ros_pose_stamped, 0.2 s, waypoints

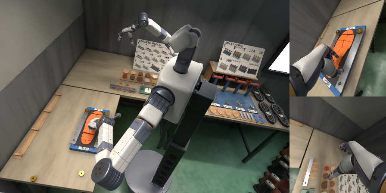R 538 -317 432, 0 0 -100, 100 0 0, 96, tips 15 -12 123, 21 106 124, 4 106 125, -13 107 122, -28 104 102. L 390 232 81, 0 -1 -100, -95 32 -1, 27, tips 15 -17 124, 15 -77 126, 6 -43 74, -10 -40 66, -21 -39 59. Camera -39 786 1066, 22 -70 -68, -89 -43 16
right_pose: {position: {x: 0.5379, y: -0.3168, z: 0.4321}, orientation: {x: -0.707, y: -0.707, z: 0.000, w: 0.000}}
right_gripper: {position: 0.0960}
right_thumb: {thumb_x: 0.0150, thumb_y: -0.0120, thumb_z: 0.1231}
right_index: {index_x: 0.0211, index_y: 0.1056, index_z: 0.1242}
right_middle: {middle_x: 0.0040, middle_y: 0.1062, middle_z: 0.1253}
right_ring: {ring_x: -0.0125, ring_y: 0.1067, ring_z: 0.1216}
right_little: {little_x: -0.0281, little_y: 0.1044, little_z: 0.1022}
left_pose: {position: {x: 0.3897, y: 0.2322, z: 0.0810}, orientation: {x: 0.581, y: -0.814, z: 0.003, w: 0.000}}
left_gripper: {position: 0.0274}
left_thumb: {thumb_x: 0.0152, thumb_y: -0.0175, thumb_z: 0.1244}
left_index: {index_x: 0.0151, index_y: -0.0766, index_z: 0.1255}
left_middle: {middle_x: 0.0062, middle_y: -0.0432, middle_z: 0.0739}
left_ring: {ring_x: -0.0101, ring_y: -0.0404, ring_z: 0.0659}
left_little: {little_x: -0.0210, little_y: -0.0390, little_z: 0.0593}

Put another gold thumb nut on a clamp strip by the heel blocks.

right_pose: {position: {x: 0.5381, y: -0.3170, z: 0.4320}, orientation: {x: -0.707, y: -0.707, z: 0.000, w: 0.000}}
left_pose: {position: {x: 0.3773, y: 0.2755, z: 0.0800}, orientation: {x: 0.640, y: -0.769, z: -0.003, w: 0.001}}
left_thumb: {thumb_x: 0.0150, thumb_y: -0.0176, thumb_z: 0.1244}
left_index: {index_x: 0.0150, index_y: -0.0765, index_z: 0.1255}
left_middle: {middle_x: 0.0062, middle_y: -0.0433, middle_z: 0.0736}
left_ring: {ring_x: -0.0101, ring_y: -0.0404, ring_z: 0.0657}
left_little: {little_x: -0.0208, little_y: -0.0390, little_z: 0.0594}
